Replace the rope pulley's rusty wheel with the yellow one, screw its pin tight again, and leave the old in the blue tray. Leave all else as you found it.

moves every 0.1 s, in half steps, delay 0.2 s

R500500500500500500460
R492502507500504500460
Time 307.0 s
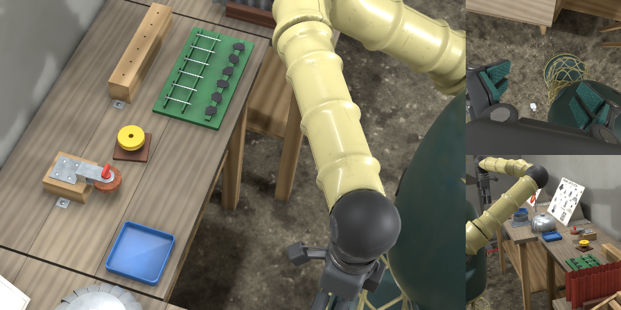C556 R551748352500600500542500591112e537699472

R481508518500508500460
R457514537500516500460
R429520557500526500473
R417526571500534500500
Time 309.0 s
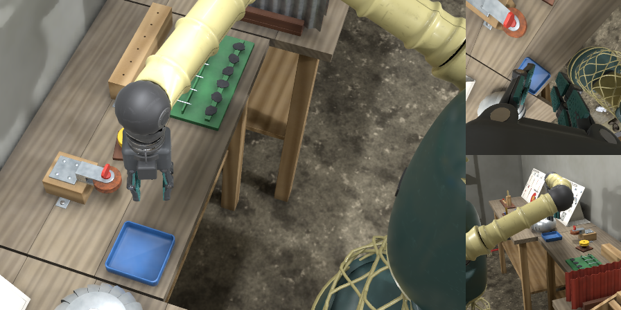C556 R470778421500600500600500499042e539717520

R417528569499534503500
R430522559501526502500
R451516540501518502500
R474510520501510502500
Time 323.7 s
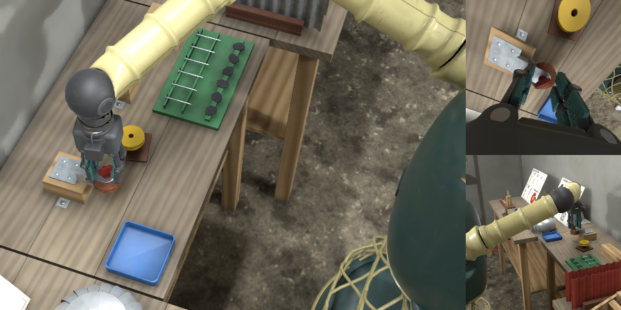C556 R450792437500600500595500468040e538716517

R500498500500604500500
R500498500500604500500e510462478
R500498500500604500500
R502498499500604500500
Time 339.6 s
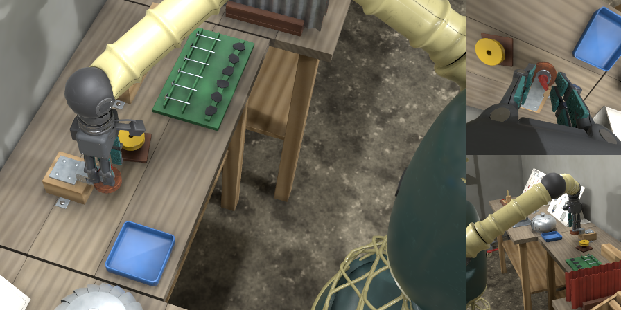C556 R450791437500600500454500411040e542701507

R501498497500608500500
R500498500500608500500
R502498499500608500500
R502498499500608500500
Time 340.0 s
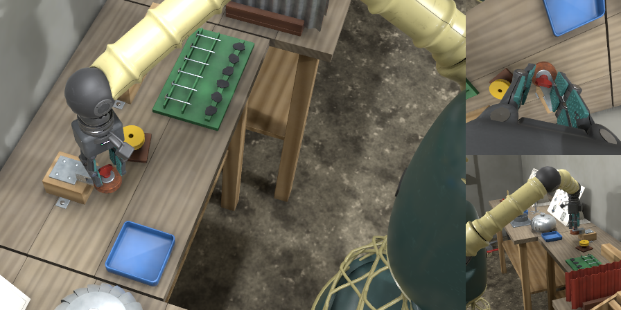C556 R450791436500600500407500464040e544693499

R500500500500606500500
R498500501500582500460
R500498500500538500500
hold
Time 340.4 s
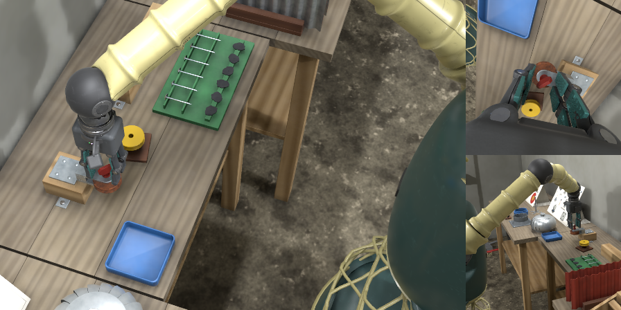C556 R450791436500600500412500547037e547687490

R501500502
R503500501502500499500
hold
R503500501500476500500
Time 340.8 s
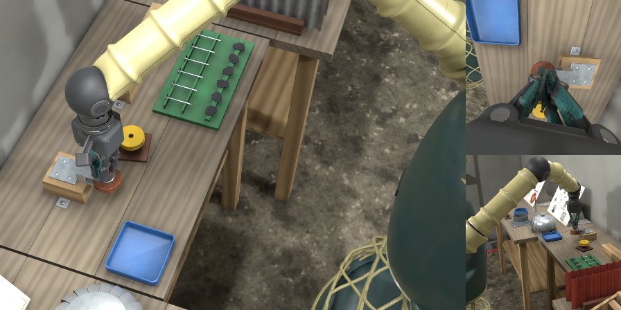C556 R450791436500600500414500551005e547686489

R503500501500432500500e491518528
R503500501502404499500
R503500501502396499500
R503500501499394498500
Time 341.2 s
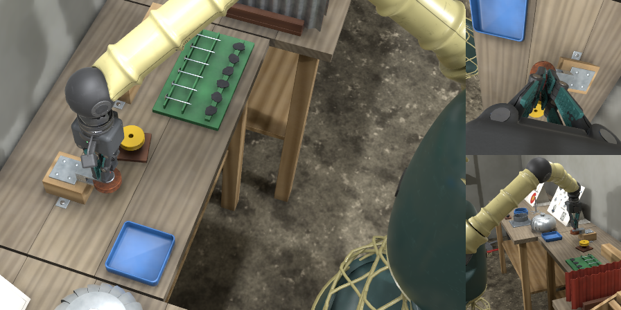C556 R450791436499600500402499521005e546689494

R503500501499394498500
R503500501500394500500
R503502501500394500500
R503502501500394500500
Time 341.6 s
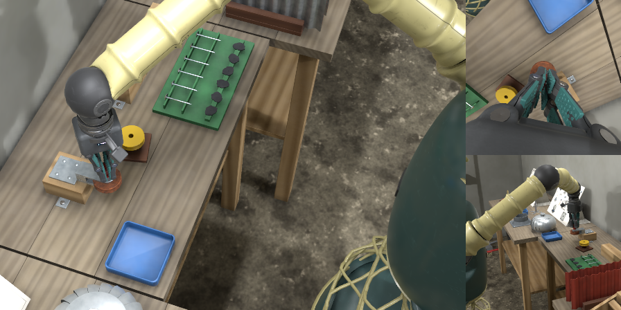C556 R450791436500600500422500437005e543698504

R503502501500394500500e490534527
R503502501500396500500
R502502499502394499500
R502502499500394500500
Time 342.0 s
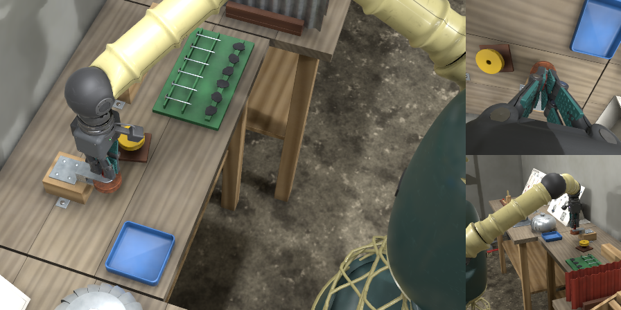C556 R450791436500600500480500402005e541706510

R503502498500394500500
R504500500500394500500
R504500500499394498500
R502496499499396498500
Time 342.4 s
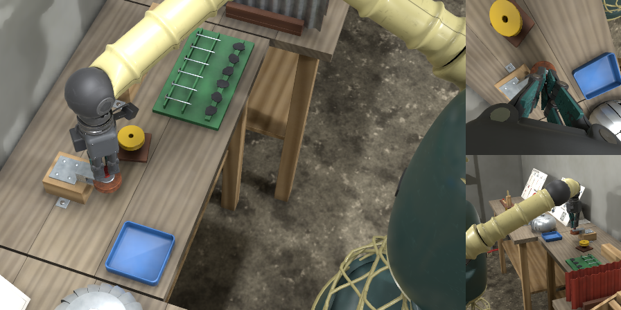C556 R450791436499600500556501417005e539713515

R502494499500394500500
R502492499500416500500
R502492499500460500500
hold
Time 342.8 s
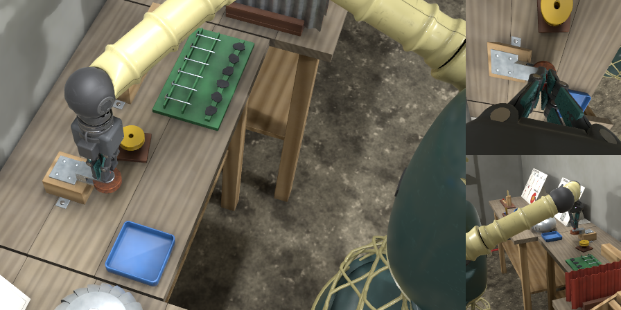C556 R450790436499600500598501480005e537720518

hold
R502484499
R502468499
R500460500
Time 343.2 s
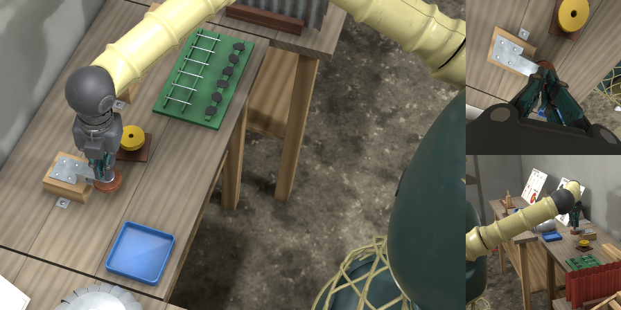C556 R450790436499600500599501489005e538719518

R500464500
R499480498499496498500
R499494494502488499500
R494502482502466499500
